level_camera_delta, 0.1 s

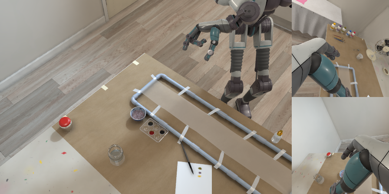R 181 816 842, -47 62 -62, -77 5 63, 58, tips 22 3 153, 22 109 155, 8 55 93. L 683 874 731, -66 51 -56, -75 -32 59, 119, tips 21 13 152, 30 -130 154, 6 -130 154. Camera 1282, -3 80 60, 100 4 0

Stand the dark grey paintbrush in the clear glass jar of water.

R498541453507493496486t500510499i501489491m500500500 L500500500500500500500
